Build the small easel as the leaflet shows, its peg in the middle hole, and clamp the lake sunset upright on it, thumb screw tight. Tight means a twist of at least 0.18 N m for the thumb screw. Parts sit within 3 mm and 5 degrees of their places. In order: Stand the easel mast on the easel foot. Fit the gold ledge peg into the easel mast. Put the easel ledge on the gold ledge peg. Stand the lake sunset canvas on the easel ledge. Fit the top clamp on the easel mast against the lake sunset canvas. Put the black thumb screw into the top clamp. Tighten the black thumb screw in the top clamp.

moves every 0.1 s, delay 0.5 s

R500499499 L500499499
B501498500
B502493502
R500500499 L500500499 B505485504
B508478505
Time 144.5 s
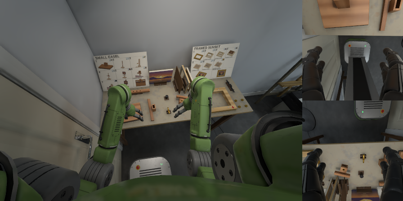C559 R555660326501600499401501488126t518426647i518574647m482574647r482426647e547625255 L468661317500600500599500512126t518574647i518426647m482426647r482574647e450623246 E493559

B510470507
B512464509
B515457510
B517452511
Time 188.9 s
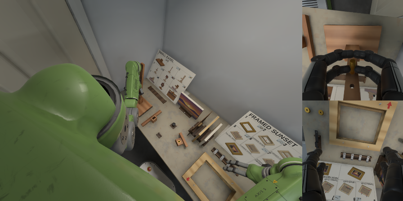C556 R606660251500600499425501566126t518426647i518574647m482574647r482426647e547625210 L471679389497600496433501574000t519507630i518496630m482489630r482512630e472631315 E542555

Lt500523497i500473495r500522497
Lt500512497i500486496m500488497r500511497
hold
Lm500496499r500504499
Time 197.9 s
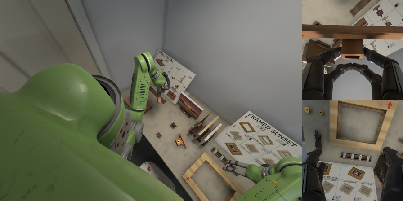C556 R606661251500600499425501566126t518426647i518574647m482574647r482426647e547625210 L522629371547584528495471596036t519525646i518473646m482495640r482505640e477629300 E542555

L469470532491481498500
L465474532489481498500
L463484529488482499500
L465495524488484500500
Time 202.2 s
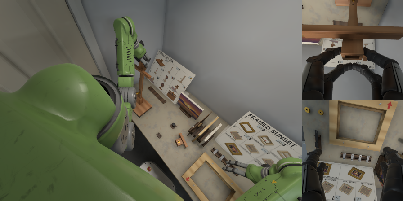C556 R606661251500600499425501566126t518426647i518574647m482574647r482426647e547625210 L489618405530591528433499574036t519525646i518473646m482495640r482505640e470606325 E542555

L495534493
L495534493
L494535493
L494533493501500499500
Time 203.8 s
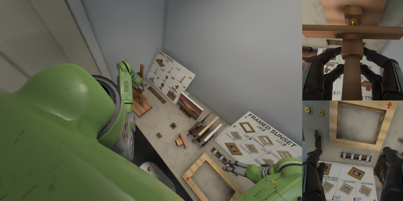C556 R606661251500600499425501566126t518426647i518574647m482574647r482426647e547625210 L482665399532590529433500574036t519525646i518473646m482495640r482505640e468631307 E542555

Lt500499500i500501500m500501500r500499500
Lt500501500i500499500m500499500r500501500
Lt500501500i500499500m500499500r500501500
Lt500502500i500499500m500498500r500502500
Lt500502500i500498500m500498500r500502500
Lt500509500i500492500m500484503r500516503
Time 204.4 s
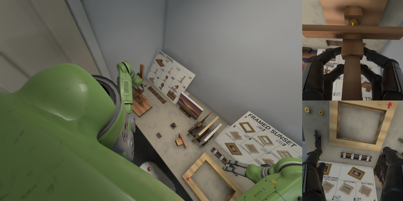C556 R606661251500600499425501566126t518426647i518574647m482574647r482426647e547626210 L482666399532590529433500574037t519526646i518473646m482494640r482505641e468631307 E542555

Lt500512500i500488500m500475505r500526505
Lt500509500i500491500m500476504r500525504
Lt500502500i500497500m500484502r500517502
Lt500499500i500501500m500491501
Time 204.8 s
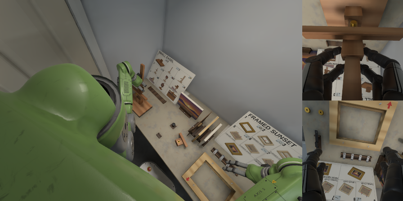C556 R606661251500600499425501566126t518426647i518574647m482574647r482426647e547625210 L482666399532590529433500574042t519528647i518470646m482492641r482508641e468631307 E542555

Lr500504501
L498493497
L494483494
L490473491t500499500i500501500
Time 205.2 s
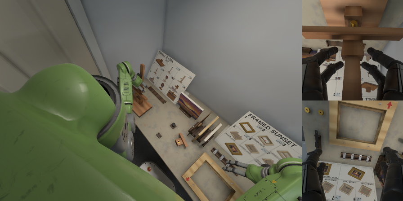C556 R606661251500600499425501566126t518426647i518574647m482574647r482426647e547625210 L482666399532590529433500574063t519539647i518460646m482469646r482532646e468631307 E542555

L488465488
L488458485498497502500i500501500m500501500r500499500
L489451481496491506500t500494499i500509499m500509499r500490499
L498459478495485509500t500498500i500502500m500502500r500498500
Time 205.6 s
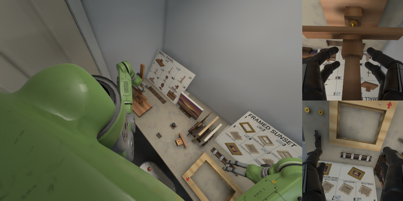C556 R606661251500600499425501566126t518426647i518574647m482574647r482426647e547625210 L482664398532590529433500574060t519538647i518462647m482463646r482537647e468631306 E542555

L513476477494479512500t500495500i500505500m500504500r500496500
L530493478494475513500t500496500i500504500m500504500r500496500
L546504479496473512500t500495500m500504500
L556511479499475510500t500495500i500505500m500504500r500495500
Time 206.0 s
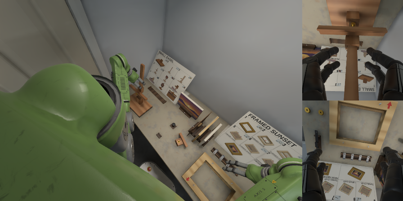C556 R606661251500600499425501566126t518426647i518574647m482574647r482426647e547625210 L476649393529591529430499572059t519537647i518462647m482463646r482537647e467628306 E542555

Re500501500 L559515479500479508500t500498500i500502500m500501500r500499500e525502490
L560515479501481505500t500493499i500511498m500511498r500489498
L559513480502483503500t500499500i500501500m500501500r500498500
L559511481503485502500t500496499i500505499m500505499r500494499
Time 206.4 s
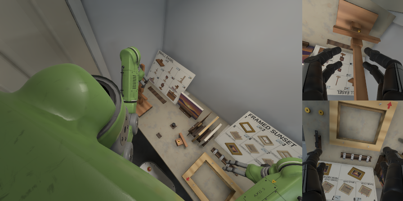C556 R606661251500600499425501566126t518426647i518574647m482574647r482426647e547625210 L483641385504596528412490546046t519531646i518469646m482469646r482531646e472623304 E542555

L560508481503485501500t500501501i500497501m500498501r500503501
L561507480503485500500
L560506479504486499500t500502501m500498501
L559505479504486498500
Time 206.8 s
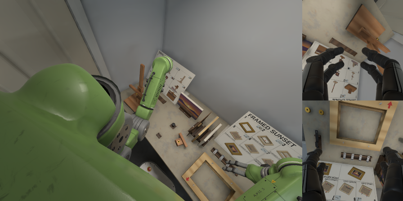C556 R606662251500600499425501566126t518426647i518574647m482574647r482426647e547626210 L507647376485595527404480517034t519525646i518476646m482475645r482524646e483624299 E542555

L558504479504486498500
L557503479505486497500
L557503478505485495500
L557504479505484494500
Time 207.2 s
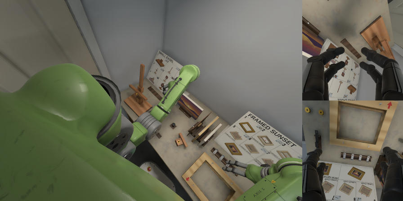C556 R606662251500600499425501566126t518426647i518574647m482574647r482426647e547626210 L532651368476593527403477494035t519526647i518474646m482475646r482525646e496623301 E542555

L558505481506483492500
L555510484506482491500
L549517487506483490500
L534520493504487491500
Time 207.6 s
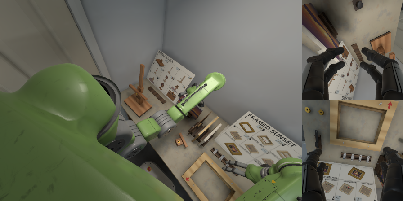C556 R606662251500600499425501566126t518426647i518574647m482574647r482426647e546626210 L557653359472592528406480472036t519526647i518474646m482474646r482526646e511620301 E542555

L516519499502493493500
L503513503
L497506503
hold
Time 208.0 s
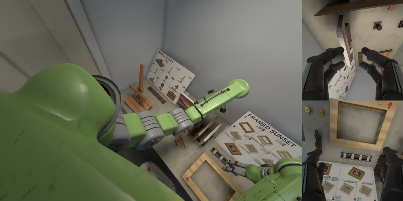C556 R606662251500600499425501566126t518426647i518574647m482574647r482426647e546626210 L581657351472592529416491447036t519526647i518474646m482474646r482526646e528615301 E542555

hold
L499500500
hold
hold
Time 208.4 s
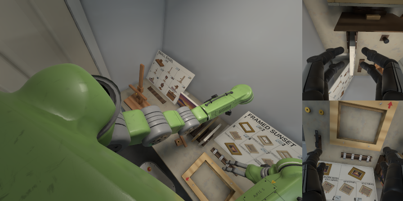C556 R605662251500600499425501566126t518426647i518574647m482574647r482426647e546626210 L588664350475592529421498439036t519526647i518474646m482474646r482526646e533612301 E542555

hold
hold
L496499501
L496499502
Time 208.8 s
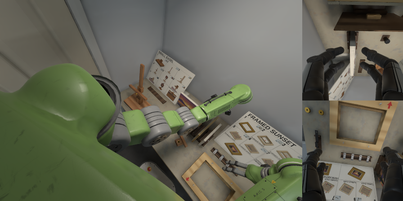C556 R606662251500600499425501566126t518426647i518574647m482574647r482426647e546626210 L588664351476593529421499439036t519526647i518474646m482474646r482526646e533612301 E542555

hold
hold
hold
L496508502
L494517504501500499500
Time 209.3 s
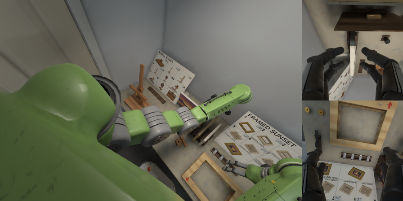C556 R606662251500600499425501566126t518426647i518574647m482574647r482426647e546626210 L588664351477593529421499439036t519526647i518474646m482474646r482526646e532612301 E542555

L494521505
L494519505
L495514504
L495511503
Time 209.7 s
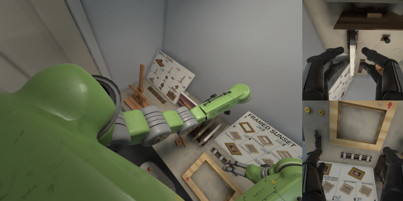C556 R606662251500600499425501566126t518426647i518574647m482574647r482426647e546626210 L588665351477593529421499439036t519526647i518474646m482474646r482526646e532613302 E542555

L496508502
L497506502
L498503501
hold
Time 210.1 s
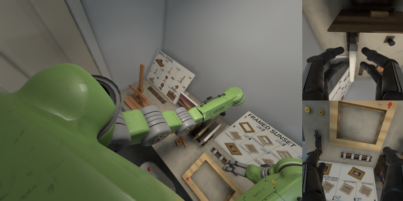C556 R606662251500600499425501566126t518426647i518574647m482574647r482426647e546626210 L586673353477593530421500439036t519526647i518474646m482474646r482526646e531614302 E542555

hold
Lt500497500i500502500m500502500r500497500
Lt500495500i500504500m500505500r500495500
Lt500495500i500504500
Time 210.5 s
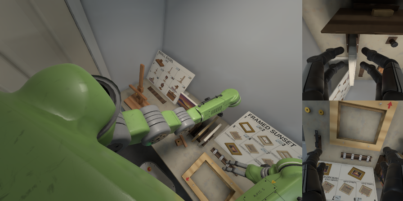C556 R606662251500600499425501566126t518426647i518574647m482574647r482426647e546626210 L585677355477593530421500439036t519526647i518474646m482474646r482526646e530615302 E542555

Lt500495500i500504500m500504500r500495500
Lt500495500i500504500m500504500r500495500
Lt500495500i500504500m500504500r500495500
Lt500495500i500504500m500504500r500495500
Lt500495500i500504500m500504500r500495500
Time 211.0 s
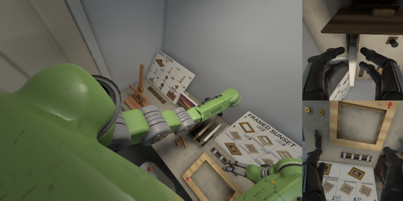C556 R606662251500600499425501566126t518426647i518574647m482574647r482426647e546626210 L585677355477593530421500439031t519523647i518476646m482477646r482523647e530615302 E542555

Lt500495500i500504500m500504500r500495500
Lt500495500i500504500m500504500r500495500
L498498500t500500499i500501500m500499500r500495500
L498494499t500490495i500514494m500515494r500486494
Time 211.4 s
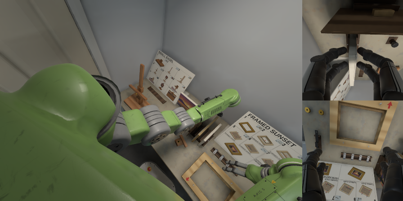C556 R606662251500600499425501566126t518426647i518574647m482574647r482426647e546626210 L585677355477593530421500439020t519517647i518481646m482481646r482517647e530615302 E542555

L499487499t500480490i500528486m500529485r500473485
L500478499t500473485i500538477m500539476r500464476
L500472499i500535478
L499472499i500534480m500534479
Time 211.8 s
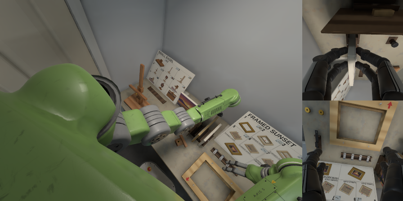C556 R606662251500600499425501566126t518426647i518574647m482574647r482426647e546626210 L585677355477593530421500439013t519512647i518483647m482484647r482513647e530615302 E542555

L499476500
L499486501
hold
L498499500
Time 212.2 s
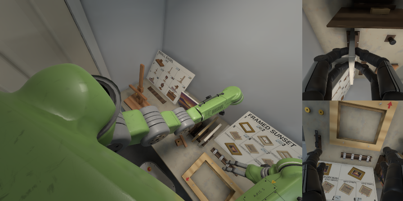C556 R606662251500600499425501566126t518426647i518574647m482574647r482426647e546626210 L585670354478593530421500439005t519509645i518488645m482488645r482509645e529615302 E542555

L498498499
hold
hold
L496488500501499501500
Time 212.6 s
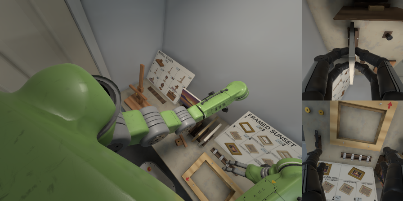C556 R606662251500600499425501566126t518426647i518574647m482574647r482426647e546626210 L585663355478593530421500439005t519509645i518488645m482488645r482509645e530614303 E542555

L491476501503496502500
L480467504507489505500
L470465506511483508500
L465470507512480509500
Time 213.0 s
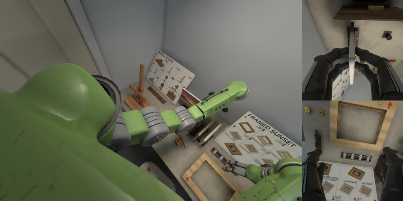C556 R606662251500600499425501566126t518426647i518574647m482574647r482426647e546626210 L585663354477593530421500439005t519509645i518488645m482488645r482509645e530614303 E542555

L464477507512480509500
L459481508511481509500
L452481509511482508500
L445483511510484508500
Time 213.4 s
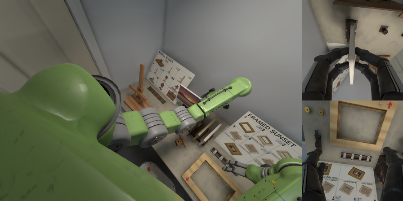C556 R606662251500600499425501566126t518426647i518574647m482574647r482426647e546626210 L580653356470589533427501431005t519509645i518488645m482488645r482509645e530613303 E542555

L442486512508486507500
L441488512505488506500
L441490511503490505500
L440491512502492504500
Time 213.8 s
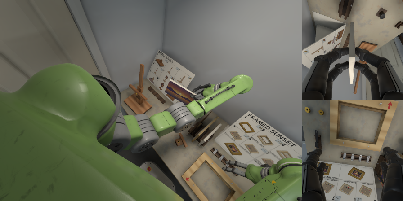C556 R606662251500600499425500566126t518426647i518574647m482574647r482426647e546626210 L564643359451579536448507415005t519509645i518488645m482488645r482509645e527606302 E542555

L440491513500495503500
L441491513498498502500
L441492513495501501500
L441492513492506500500
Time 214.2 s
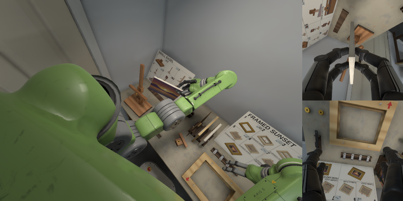C556 R606662251500600499425500566126t518426647i518574647m482574647r482426647e546626210 L540637364439572534464513408005t519509645i518488645m482488645r482509645e516599302 E542555

Re501499501 L442492513487512498500e469513495
L448492512484516496500
L460493510482520494500
L472495509481522494500
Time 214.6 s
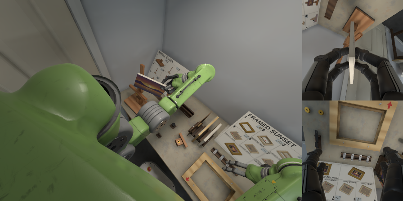C556 R606662251500600499425500566126t518426647i518574647m482574647r482426647e547626210 L516634370436571530468511406005t519509645i518488645m482488645r482509645e501600300 E542555

L482498508483521495500
L491501508486517496500
L498504507492511497500
L501505505496505499500
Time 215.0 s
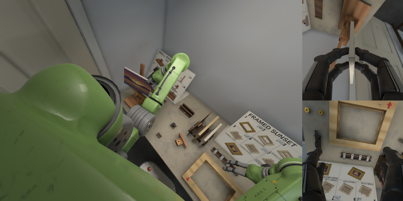C556 R606661251500600499425500566126t518426647i518574647m482574647r482426647e547625210 L494630375446580526451495413005t519509645i518488645m482488645r482509645e488604299 E542555

L502505502
L502504501
hold
hold
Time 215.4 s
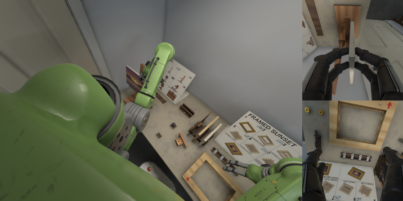C556 R606661251500600499425501566126t518426647i518574647m482574647r482426647e547625210 L488630379459589519428482433005t519509645i518488645m482488645r482509645e484602301 E542555

hold
hold
hold
L501499498t500477487i500533480r500466476
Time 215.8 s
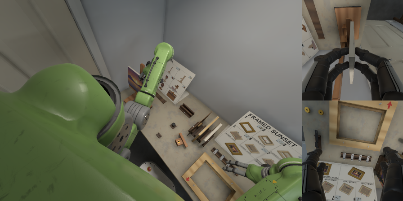C556 R606661251500600499425501566126t518426647i518574647m482574647r482426647e547625210 L489633381460590518427480435005t519509645i518488645m482488645r482509645e484602303 E542555

hold
L501499498
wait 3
L501500501500500499500
L502501503501499498500
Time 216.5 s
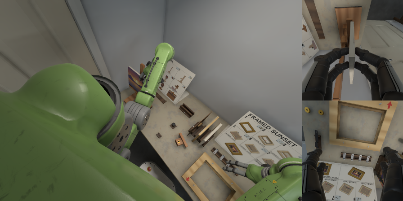C556 R606661251500600499425501566126t518426647i518574647m482574647r482426647e547625210 L490633380460590519427480435005t519509645i518488645m482488645r482509645e484602303 E542555

L502502504
L502503503501499499500
L501503501
L500503500
L500504499
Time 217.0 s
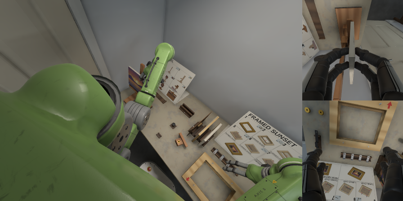C556 R606661251500600499425501566126t518426647i518574647m482574647r482426647e547625210 L490633381460590518427481435005t519509645i518488645m482488645r482509645e484602303 E542555

L500504499
L500504498501500501500
L500503497
L501503497501500501500
